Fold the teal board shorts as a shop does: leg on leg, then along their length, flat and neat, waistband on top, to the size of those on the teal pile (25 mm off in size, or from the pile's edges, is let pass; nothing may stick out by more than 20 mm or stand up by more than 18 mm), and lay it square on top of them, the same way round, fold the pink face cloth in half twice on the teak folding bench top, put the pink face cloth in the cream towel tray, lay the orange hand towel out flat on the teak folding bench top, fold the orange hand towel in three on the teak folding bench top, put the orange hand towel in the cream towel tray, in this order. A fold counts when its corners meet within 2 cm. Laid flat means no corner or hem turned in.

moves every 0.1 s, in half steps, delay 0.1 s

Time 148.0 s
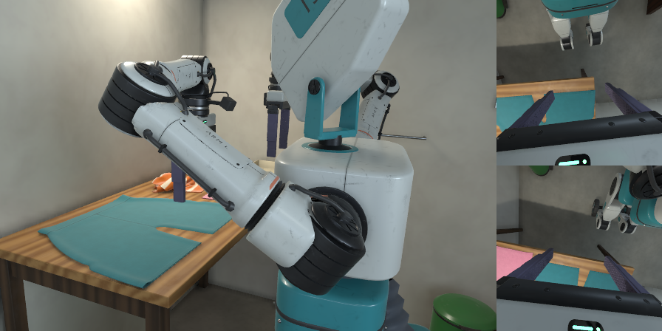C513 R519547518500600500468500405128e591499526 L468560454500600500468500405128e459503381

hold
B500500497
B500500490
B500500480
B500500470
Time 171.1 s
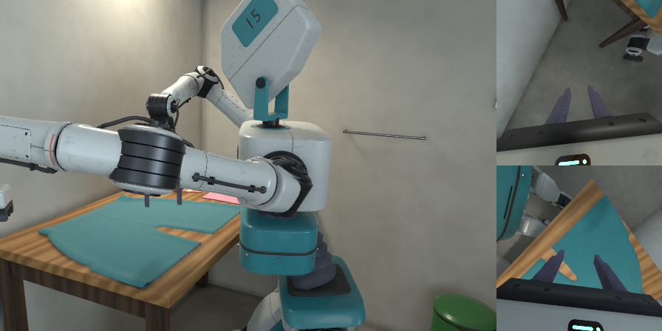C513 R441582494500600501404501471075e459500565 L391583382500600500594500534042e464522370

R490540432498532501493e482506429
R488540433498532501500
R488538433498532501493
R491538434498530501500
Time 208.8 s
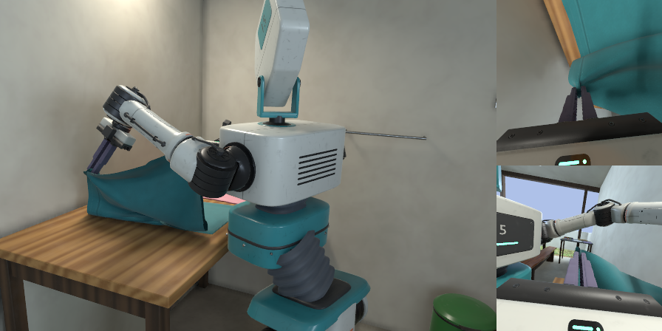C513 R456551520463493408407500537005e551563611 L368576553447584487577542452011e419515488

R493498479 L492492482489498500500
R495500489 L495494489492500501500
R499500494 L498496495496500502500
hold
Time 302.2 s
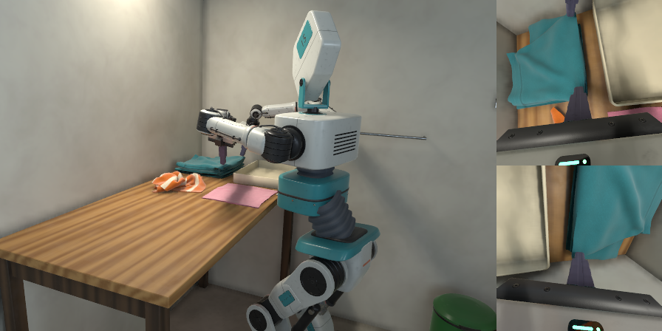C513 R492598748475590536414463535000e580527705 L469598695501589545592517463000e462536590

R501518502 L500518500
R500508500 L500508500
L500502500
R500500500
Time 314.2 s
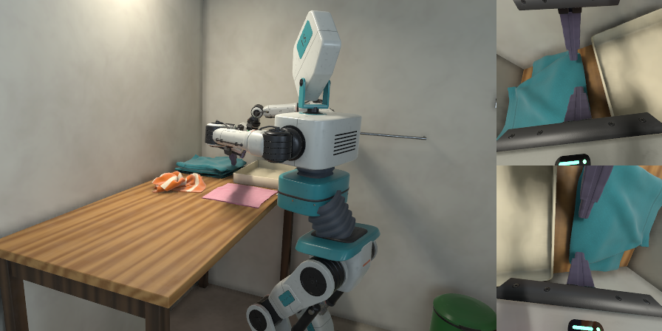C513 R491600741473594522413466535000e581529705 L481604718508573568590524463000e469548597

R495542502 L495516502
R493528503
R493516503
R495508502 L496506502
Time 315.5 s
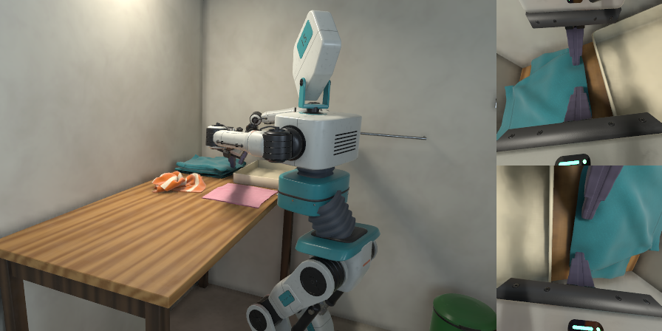C513 R490608741473594522413466535000e579533706 L481606718509572569590524463000e469550597

R500478500 L489454481496498500500
R497454499 L483460462491498500500
R486448493503500501500 L482462453491498500500
R474456485505502502500 L483464455491498500500
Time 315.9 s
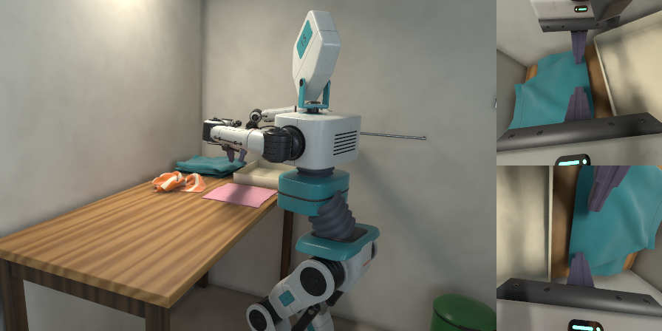C513 R489603741473594522413466535000e579531705 L478597714508575566590523463000e466544594

R470462480505502502500 L490480472493500499500
R470464482505502502500
R483478490
hold
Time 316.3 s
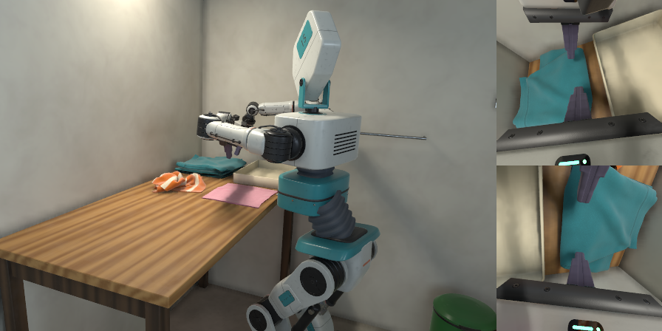C513 R483594738472592526414463535000e576527703 L476592707508577563591521463000e462540590

hold
R498500501 L499498494498500501500
R496498500 L499494483496498502510
R495496498501498502500 L500488470494498501507
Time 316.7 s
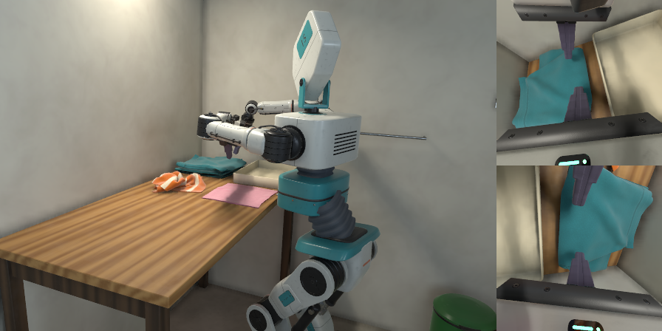C513 R482593737471592527414463535000e575527703 L476592707508578562590521463000e462540590

R493494499502498504500 L501482458491498500509
R491490500502500504500 L502478445487498501500e484464474
R488488498502500504500 L502476434484498503506e486454467
R488488498502500504500 L503476427481498502500e487458466
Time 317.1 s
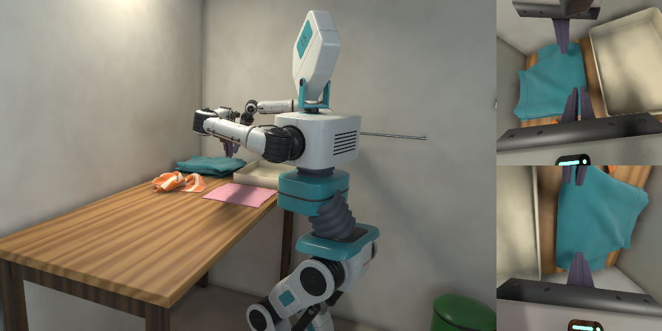C513 R481592737470591527415461534000e575526703 L476588698506582557591519463008e459534585

R488490498502500504500 L505478426481498502505e487468466
R487490499502500505500 L506482423481498502500
R487490499502500505500 L506488423481496502504
R489490500502500504500 L506494423483496501500
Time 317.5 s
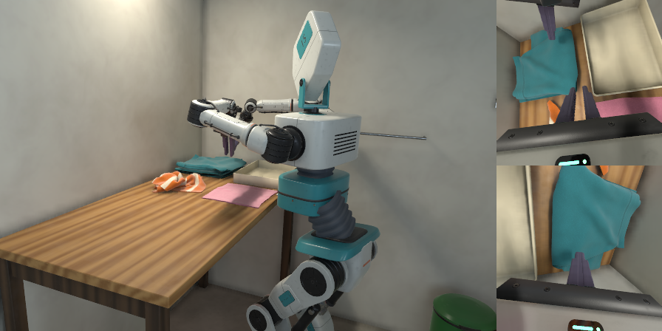C513 R478589737466590528416458534000e574526702 L477584681503589546591516463018e456526577

R489492500502500504500 L506500423483498501504
R489492500502500505500 L505502421483500501500
R491492500502500505500 L506502423485500500503
R491492500502500505500 L506502423485500500500
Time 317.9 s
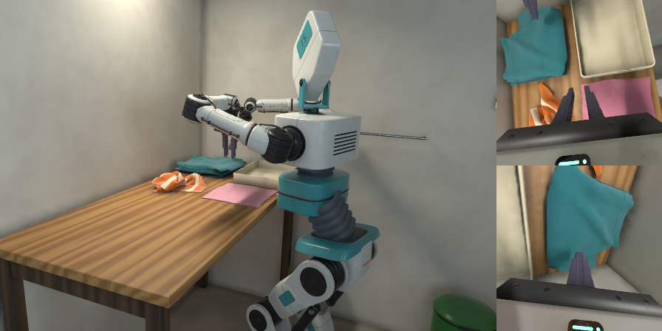C513 R476588737464589529417455533000e574526702 L478583666501593537592513463026e453522569

R489492500 L508502422482500499503
R490492502502500504500 L508504422483500501500
R489494500502500505500 L507504421485498500504
R491494500502500505500 L507504421485498500500
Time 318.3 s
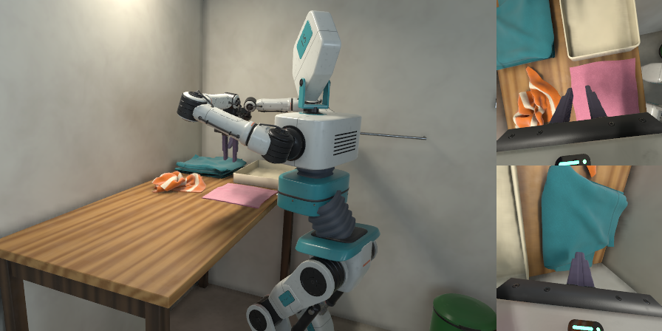C513 R473585737461587531419451532000e574525702 L480583647501597525592509462032e450520560

R491494500502500504500 L509506422485500500503e496488465
R492494501502500504500 L509506422485500500500
R491494500502500505500 L509506422484498498503
R489496500502500505500 L508508422482498499500
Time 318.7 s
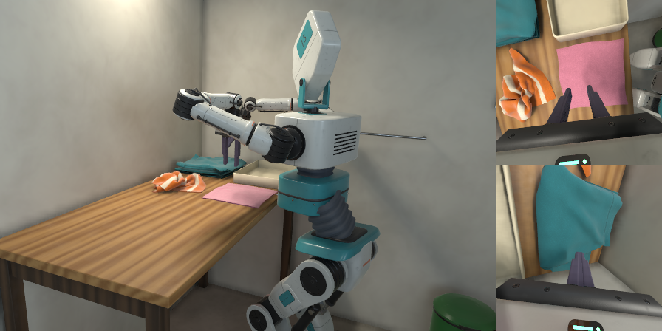C513 R471584737458585532421448532000e574525702 L481584629500599515592506462039e449518551

R490494502502500504500 L508508424485500500500
R495496502500500504500 L509508435487500501500
R496496500 L506508449489500500503
R496500502501500502500 L505506465491500500500
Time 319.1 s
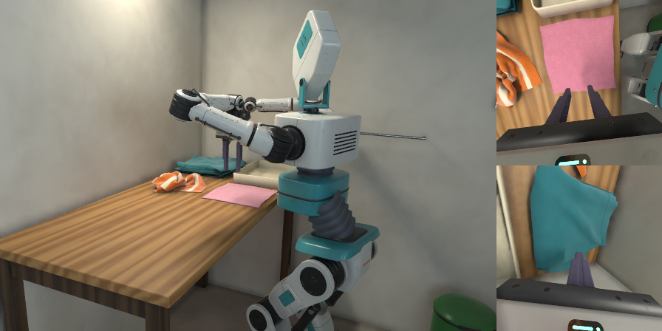C513 R469583737455583533423445531000e574525702 L483586612500600504593502462042e448518544

L503504477
hold
hold
hold
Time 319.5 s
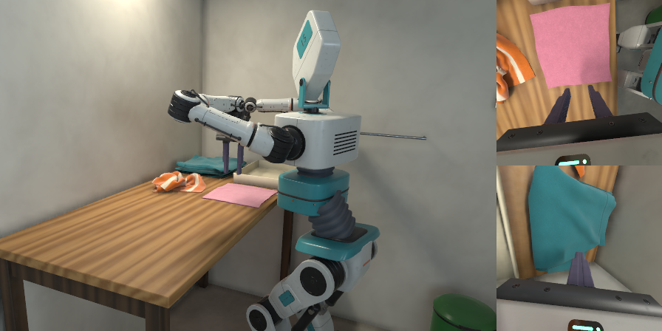C513 R469583737454582534423444531000e574525702 L484587607500600500593500462045e448518541

hold
R500498500 B500500501
B500500508
B500500521
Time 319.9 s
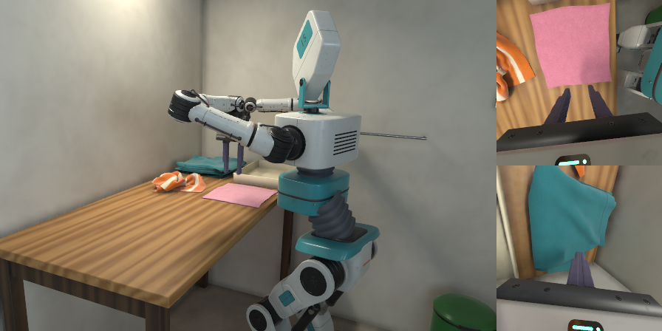C513 R468583737454582533423444531000e574525702 L484587607500600500593500463045e448518541

R497500497 L499500498 B500500536
B500500550
L499500498 B500500560
R499500498500498500500 L499500498 B500500566
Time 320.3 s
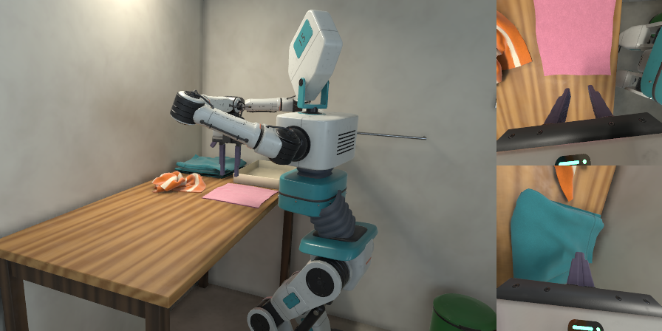C513 R449583723450582527420444521000e561525702 L481587596500600500597500475045e452518529

B500500569
B500500568
B500500564
B500500557
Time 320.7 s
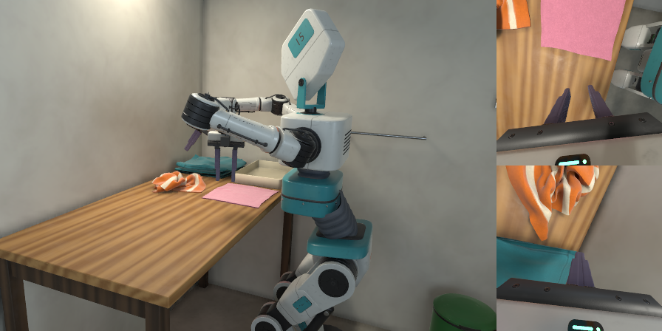C513 R421583694445582516417444503000e535525698 L479587577500600500600500496045e465518505

B500500546
R501500502 B500500533
B500500518
R502500504 L501500502
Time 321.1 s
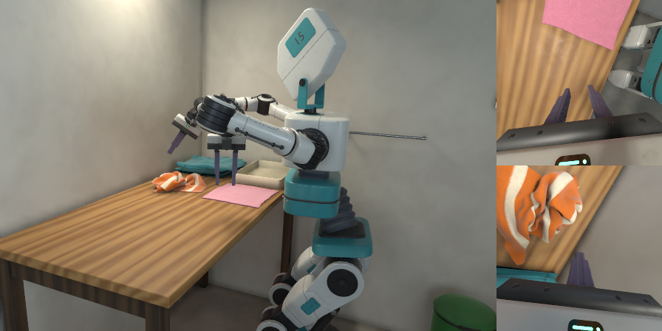C513 R407583674444582509417444492000e517525691 L479587565500600500600500508045e476518491

L499500503
hold
R500500500 L500500500
R500500500500502500500
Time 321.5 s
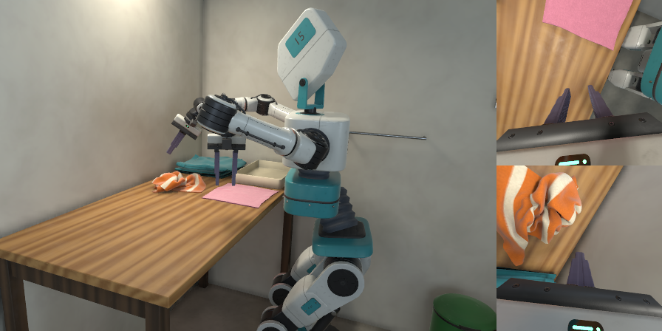C513 R407583674444582508417444492000e517525691 L479587565500600500600500509045e477518490

hold
hold
hold
R501502513492514501500
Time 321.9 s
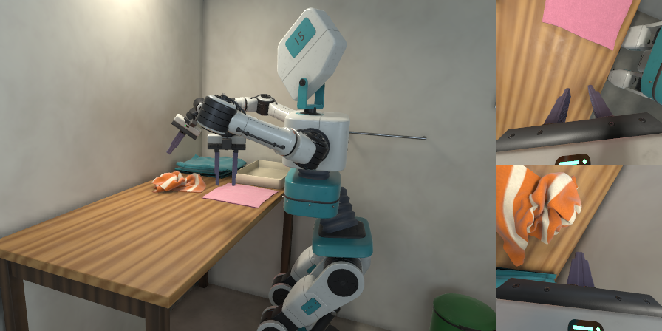C513 R407583674444582509417444493000e516525691 L479587565500600500600500509045e477518490

R503504527486526504500
R505506531485530505500
R506506530485532505500
R505504531484532503500
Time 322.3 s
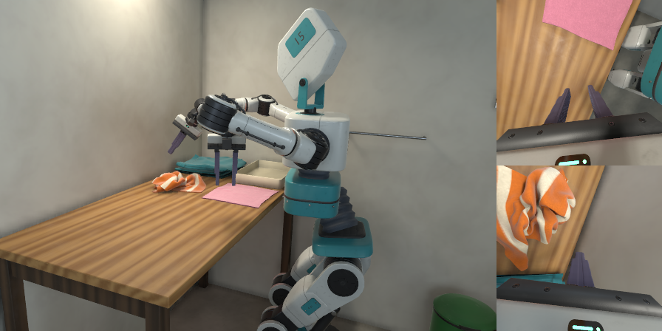C513 R408584680443582511419442514000e518526693 L479587565500600500600500509045e477518490

R505504531484530503500
R504506529485530505500
R504506529485532505500
R505506531485532505500
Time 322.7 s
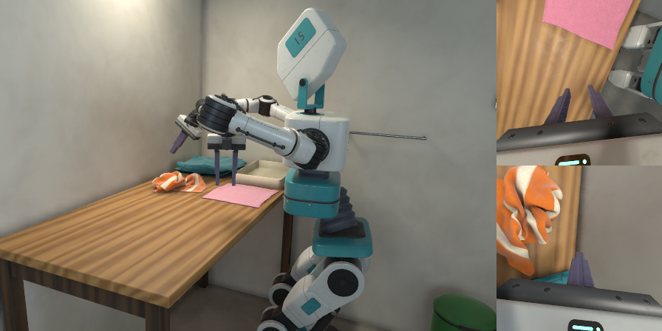C513 R409585686444582515428443540000e519527694 L479587565500600500600500509045e477518490

R505506531485530505500
R506506530484530503500
R506504528484530503500
R504504529485530505500
